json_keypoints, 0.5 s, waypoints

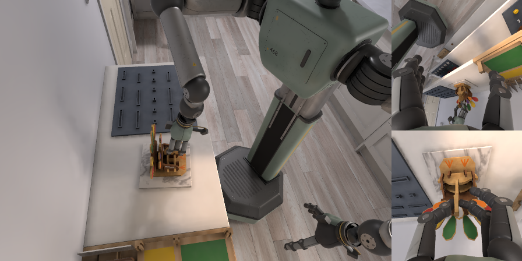R 520 -75 176, 21 -15 -96, 49 87 -3, 1, tips 0 -9 144, 23 33 147, 0 10 143, -23 33 147. L 333 411 184, 10 -41 -90, 97 24 0, 126, tips 0 76 145, 23 -74 147, 0 -74 147, -23 -74 147. Base. Camera 740 371 954, -34 -48 -81, -84 53 4
{"right": {"points": [494.0, -56.6, 291.5, 514.3, -84.3, 176.0, 524.9, -65.7, 175.4], "thumb": [0.0, -9.5, 144.5], "index": [23.0, 33.2, 146.7], "middle": [0.0, 9.6, 142.9], "ring": [-23.0, 32.8, 146.7]}, "left": {"points": [321.0, 460.4, 292.5, 404.2, 428.3, 183.9, 262.4, 393.1, 184.0], "thumb": [0.0, 75.7, 144.9], "index": [23.0, -74.1, 146.5], "middle": [0.0, -74.1, 146.5], "ring": [-23.0, -74.1, 146.5]}, "base": [0.0, 0.0, 0.000]}

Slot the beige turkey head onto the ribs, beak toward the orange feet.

{"right": {"points": [495.0, -56.0, 280.4, 515.7, -83.1, 164.9, 525.5, -65.7, 164.3], "thumb": [0.0, -3.5, 142.0], "index": [23.0, 33.7, 147.0], "middle": [0.0, 3.8, 140.5], "ring": [-23.0, 32.9, 146.8]}, "left": {"points": [320.9, 459.5, 292.9, 404.0, 427.6, 184.3, 262.2, 392.4, 184.3]}, "base": [0.1, -0.1, 0.000]}
